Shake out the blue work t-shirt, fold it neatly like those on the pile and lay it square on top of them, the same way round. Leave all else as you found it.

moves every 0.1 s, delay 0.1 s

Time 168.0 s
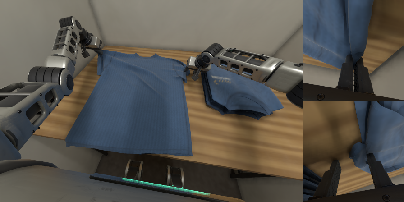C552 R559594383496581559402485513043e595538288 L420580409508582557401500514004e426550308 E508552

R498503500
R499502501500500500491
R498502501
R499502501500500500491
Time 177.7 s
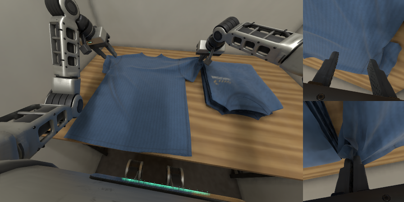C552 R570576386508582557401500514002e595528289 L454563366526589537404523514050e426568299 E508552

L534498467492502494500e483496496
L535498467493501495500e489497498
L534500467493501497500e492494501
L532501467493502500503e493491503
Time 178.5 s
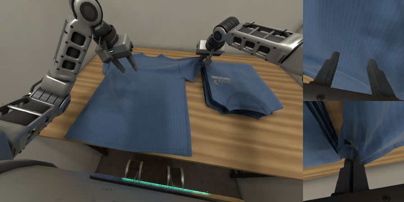C552 R570576386508582557401500514002e595528289 L479563340529594519405527513048e420563300 E508552

L532505467493502503500e504485510
L532506468493502502500e505480512
L531507468493502502500e506479512
L531506467494502503500e509477513
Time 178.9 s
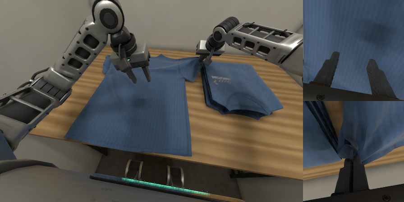C552 R570576386508582557401500514002e595528289 L494566324525596508404524513048e423554305 E508552

L530507467494502503500e512476513
L529508467493502503500e514477512
L528509467493501503500e516474512
L528509467493501503500e522481510
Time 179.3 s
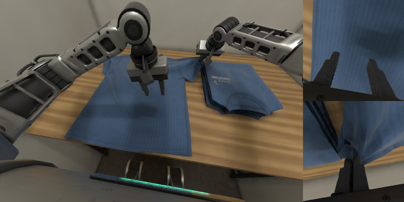C552 R570576386508582557401500514002e595528289 L505569312521598500403521513048e427547310 E508552

L528510468493502503500e528494507
L528510468493502503500
L526511467494501504500
L525511467494501505500
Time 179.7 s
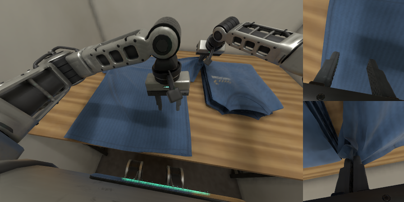C552 R570576386508582557401500514002e595528289 L517573298515598490402517513048e439542313 E508552

L526511467495501506500e537496500
L527512466495501506500e538491499
L525515465495500507500e538498495
L521519466495500507500e537506491
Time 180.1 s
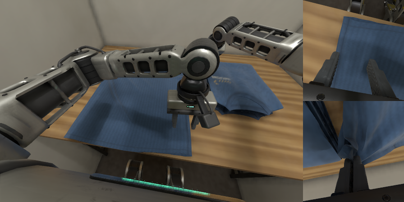C552 R570576386508582557401500514002e595528289 L528578284506598483401509514048e455541313 E508552

L516527472495501506500
L510533479496501505500
L504528488498500503500
L501518494
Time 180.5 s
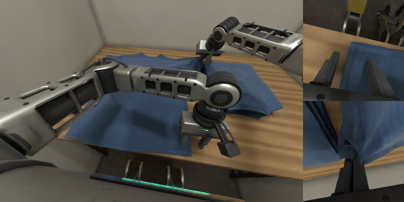C552 R570576386508582557401500514002e595528289 L534590273497597476401500514048e468546309 E508552

L500509499
hold
hold
hold
L500503501
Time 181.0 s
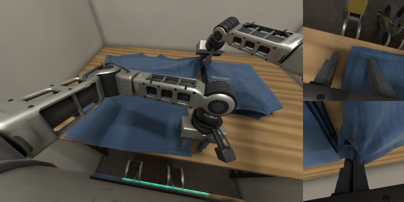C552 R570576386508582557401500514002e595528289 L534594272497597476401500514048e468549308 E508552

L500506501
L500507500
L499505500500500500492
L497503500
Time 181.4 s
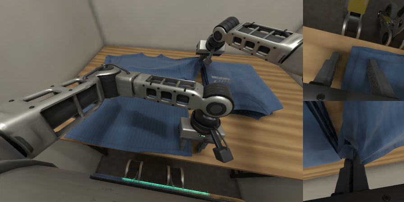C552 R570576386508582557401500514002e595528289 L534596272497597476401500514046e468550308 E508552

L496501500500500500486
L496501501
L496501501499500500490
L496501500499500500490
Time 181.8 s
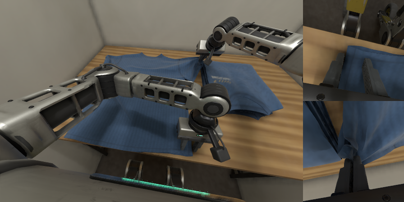C552 R570576386508582557401500514002e595528289 L533596273497597476401500514022e466550308 E508552

L497501500500500500492
L496501500
L496501500500500500494
L496502500
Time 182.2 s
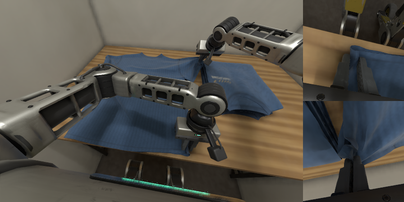C552 R570576386508582557401500514002e595528289 L531596273497597476401500513006e465550308 E508552

L497502500500500500495
L497501500
hold
hold
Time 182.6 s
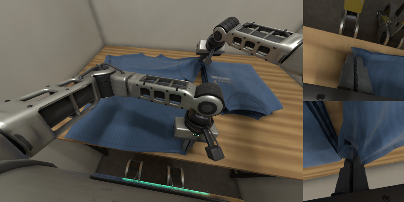C552 R570576386508582557401500514002e595528289 L530596273497597476401501513003e464550309 E508552

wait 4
R497496501501498499500 L498498500
R493492502502495497500 L497494500500500499500
R488486502503491495500e500491501 L496490501499500498500
R484483502503489494500e498488501 L496487501499501497500
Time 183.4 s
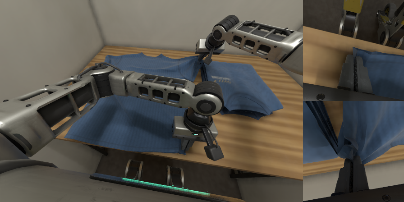C552 R567573387507580559400503507002e595526289 L529594273499597476401502513003e462550309 E508552

R482481502504489494500 L495487500500501497500
R481484502504489494500 L494487500500500497500
R482487503504488493500 L494489501499500497500
R481490503504488493500 L493490501499500497500
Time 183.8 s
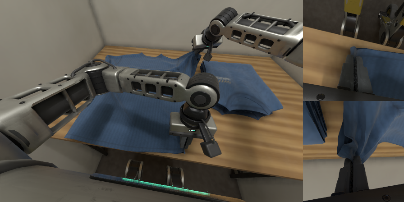C552 R560566388504576565401513491002e594523290 L527589273503597475401507514003e458548311 E508552

R481492503504488493500 L493492501500500496500
R481493502504489493500 L492493501500500496500
R480493503505489493500 L491493501499500497500
R478494503505489493500 L489493501499500497500
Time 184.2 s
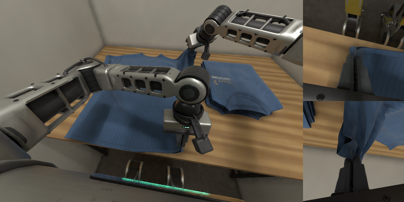C552 R551563389500572570406524476002e592522291 L523585274508596475402512514003e453548311 E508552

R478495504505489493500 L488494502500500496500
R478497504504489493500 L488494502500500496500
R478497503504489493500 L487495501499500497500
R478497502504489493500e491497505 L487495501499500497500
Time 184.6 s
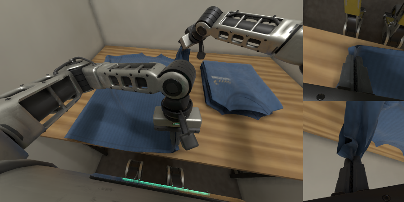C552 R542561391496567574414535463002e588522293 L518583274513596474402517513003e445548312 E508552

R477496503505489493500e490496505 L487496501500500496500
R477496504505489493500e490496504 L488497501500500496500
R478498503504489492500 L488499501499500497500
R478498503504489492500 L489499501499500497500
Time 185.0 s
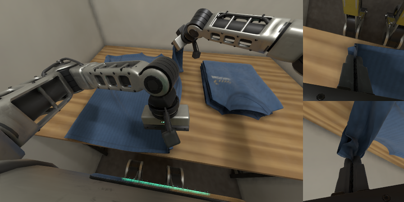C552 R532560392491563577426547452002e584520294 L513581275518595474403522513003e437549311 E508552

R478500503505489492500 L489500501500500496500
R478502503505490492500 L489501502500500496500
R478503503505490492500 L490502502499500496500
R479505503505490492500 L491503501499500497500
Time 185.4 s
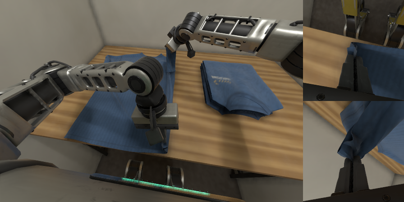C552 R523560393486559580440559446002e579521296 L508582275524593473405528513003e428550309 E508552

R478508504504490492500 L491504501500500497500
R478510504504490492500 L490504502500500496500
R477511503505490491500 L490505502500500496500
R478511503505490491500 L491505501500500496500
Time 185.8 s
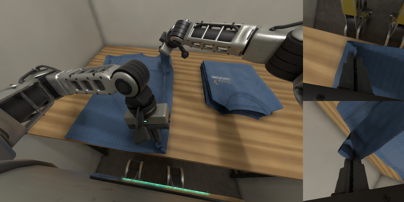C552 R513564395481556581456569442002e573523298 L504583276529592473406533513003e421552306 E508552

R478511503505490492500e483502504 L491504500500500496500
R479511503505490492500e483503504 L491504500499500496500
R477511503505490491500 L491506501500500497500
R477513504504491491500 L492507502500500497500
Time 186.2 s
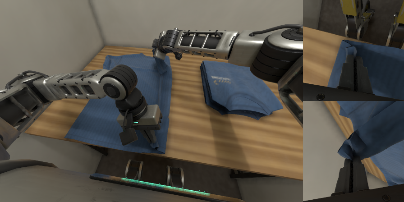C552 R504569396476553582474578442002e565525299 L500585276533590473408538513003e413553301 E508552

R476514504505491491500 L492507502500500497500
R476516503505491491500 L492508501499500497500
R477518502505491491500 L493509501500500497500
R478518503505492492500 L493509501500500497500
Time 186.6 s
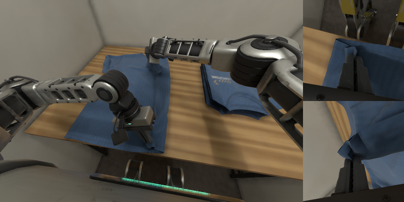C552 R495574397472551582490583445002e558529300 L497588277537589472410541513003e408554298 E508552

R479520503505492492500 L493509501500500497500
R480519503504492492500 L493509501
R485514502503494494500 L495507500500500498500
R490509501502497496500 L497505500
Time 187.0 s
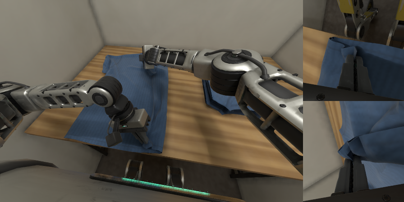C552 R486583398468549581507587451002e545536298 L494592277540587472412545513003e401555292 E508552

R495504501
hold
hold
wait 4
R500500500500499500513 L497500501500500503514
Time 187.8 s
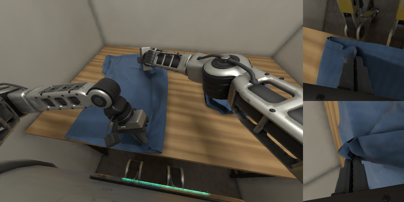C552 R484584399469549582509587452002e542537298 L494593277541587473412545513003e400555292 E508552

R500499499500500500527 L493500501500500508527
R501496497498502503500 L488500502500500513500
R502493494496504506500 L484499503500501516500
R506488488494506509500 L483497504500501518500
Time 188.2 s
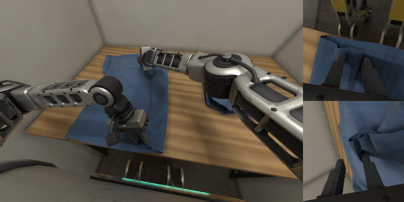C552 R485583398468549581506586450029e545535299 L490593278529592473406533513030e404553296 E508552

R508483481492508511505e532481504 L486496505500501518505
R511479480491509511500e531480503 L493491510502500515500
R511479481491510511500e526480501 L500486518505500511500
R512481484491510510500e522484500 L507481528507500507500
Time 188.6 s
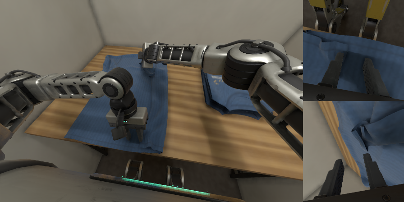C552 R488577391470553579489581442034e555530300 L486591280508596473402512514035e410550301 E508552

R512483485492509508504 L511479535508500505504
R512485487493508507500 L511478538507500505500e518472516
R513486487493508507500 L510479540507500504500e516465514
R516488485492509508500 L508482543508500503500e511465510
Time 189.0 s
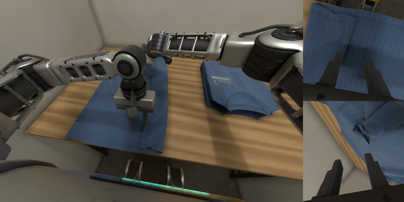C552 R493569385473558577471571436038e564524300 L489583294499599483401501514039e419542308 E508552

R520488482492510508503 L506485545509500503504e510470507
R525489478491510508500 L502488546510500502500e504480503
R530491475491510508500 L498490547510500501500e501487501
R534491474491510508500 L493491546509501501500
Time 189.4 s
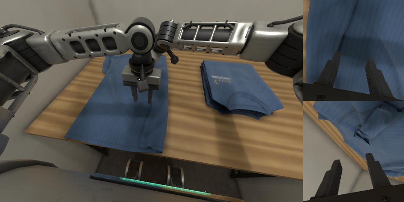C552 R503564376477565572452557433041e578520297 L491576315495600497401495514043e423529311 E508552

R536495473491510508500 L491492544509501501500
R537493473492509507500 L490491542509501500500
R536494472492509507503e535495481 L490492540508500500504
R535495471492509507500e533493479 L489494541508500501500
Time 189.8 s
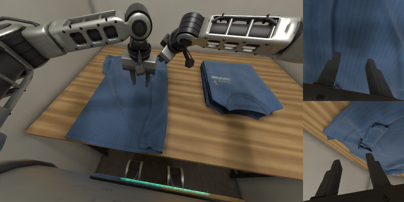C552 R516561366479570568439545435041e590518292 L488572332494599508401493515043e422526311 E508552

R534495471492509507500 L487495542508501501500
R534495470491509507500 L485495542509501501500
R533495469491510508503 L483495542509501501503
R530498468490510508500 L480495542510501500500e492496497
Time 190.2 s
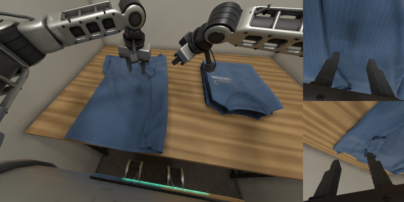C552 R531558353480575563426530440044e604516282 L483569349493598520402490514047e421524311 E508552

R524500467490510508500 L477496542510501500500e490496496
R514500468490508507500 L475497539510500501500e492498497
R507502469491504505500 L474499536509500501500e489500495
R502501471492499502500 L470500532508501500500
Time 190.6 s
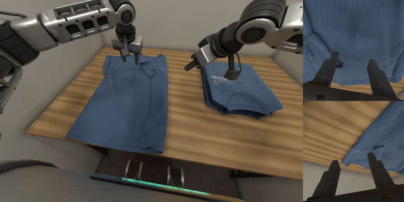C552 R541557338479582553415512448047e615516270 L472568369492594534402486514050e416523309 E508552

R500502472493496500500 L467501529506501500500
R499503474494495500500 L464502527505501500500
R498505475494494500500 L463503525505501501500
R498506476494494500500 L462504523505501501500
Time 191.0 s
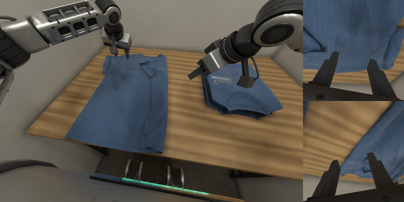C552 R541559326475586544418506443047e618517266 L457568381492590542402485514050e410525306 E508552

R499506478494495499500 L462505521505501500500
R500507479495495499500 L460505519505500500500
R500507480495495500500 L461505516505500500500e485501491
R499506485496496500500 L470503512
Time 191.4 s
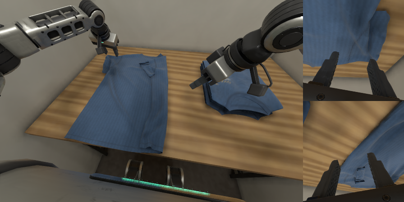C552 R541561317473589535423502436047e620518263 L441570390492587548402483514050e404527302 E508552

R499504491e500497498 L480501508502500500500
R499503496499499500500 L491501504
L497501501501500500500
hold
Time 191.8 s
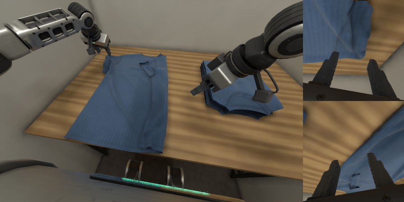C552 R541562313472590532425500434047e620517263 L433571392492586551402483513050e403527301 E508552

hold
R491502497500498501500 L499501501
R480504495501495502503 L498502502
R468506492502491502500 L497503503500500499500
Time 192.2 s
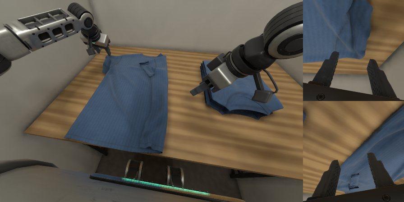C552 R538563312470590531426499432047e619517265 L433571393492586551402483513050e403527301 E508552

R459507490503489503493 L495504503501500498500
R454508488503489504500 L494505503501500497500
R453508488503488505500 L495505503
R455508488503488505500e478504525 L495505504501500498500
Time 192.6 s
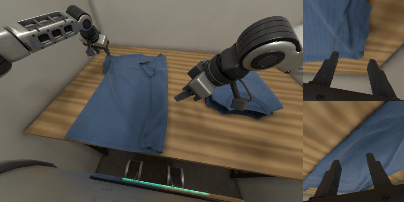C552 R521566308461587530438499422043e611519276 L431573394495585552402486513050e402528301 E508552

R457508489503488505495 L495505504501501498500
R456508488503488505500 L494505504500500498500
R454509488503488505500 L496505504500500498500
R454509488503488504500 L497505504501500498500
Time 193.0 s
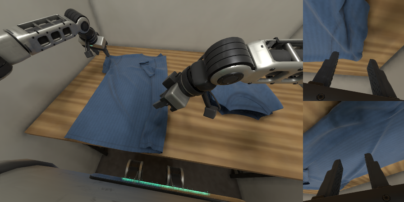C552 R504569304452584526451499413038e603521284 L429575395497585552402488513050e402529301 E508552

R455509489503489504500 L496505504501500498500
R455508489502490505500e465509519 L495505504501500498500
R455507489502491505503 L496505503
R455507490502492504500 L496505503
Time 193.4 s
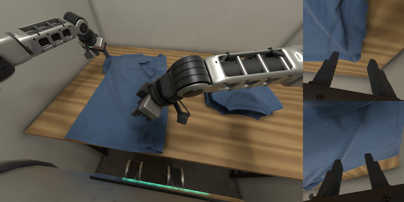C552 R482573298442579520467500405038e584526295 L427577397500585553401491513050e402531300 E508552

R455509490501493504494 L497504503
R455509491501493504500 L497505504
R455509492501494504500 L497505504
R455509492501494504500 L497505504
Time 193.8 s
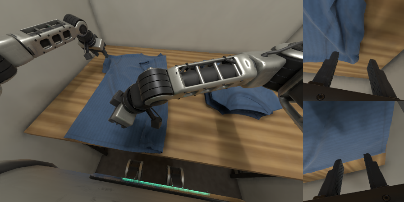C552 R463577294436575515478500403035e567532299 L426579399500584554401491513050e403532301 E508552

R456509491500494504500 L497505504
R456509492501494504500e463508500 L497506504
R456511493501494504500 L497507503
R457512494501493504500 L498508503
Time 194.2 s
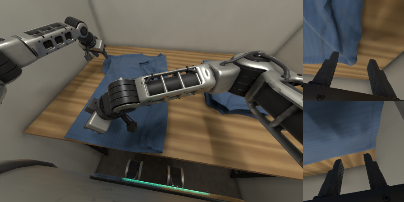C552 R443581290431571509486500401035e550537299 L425582400500584553401491513050e404533302 E508552

R458514495500494503500 L498510503
R459517496500496502500 L499516504
R462520498501498502500 L499521504
R472517499501499501500 L500519503
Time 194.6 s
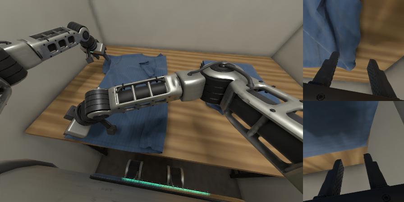C552 R425588288427569504494500400035e535543295 L424587402500585553401491513050e406536303 E508552

R483512500e485516490 L500514501
R493507501e494515493 L500507500
R498503501
hold
